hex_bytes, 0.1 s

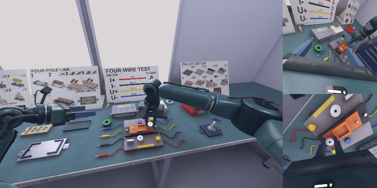R 46 391 355, 0 100 1, -96 0 27, 25. L -242 291 342, 67 40 62, 74 -28 -62, 110. Base. Camera 456, 0 51 86, 100 0 0

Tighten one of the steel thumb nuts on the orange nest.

8008008008067F7AA8FF3800800800800800800000800800800
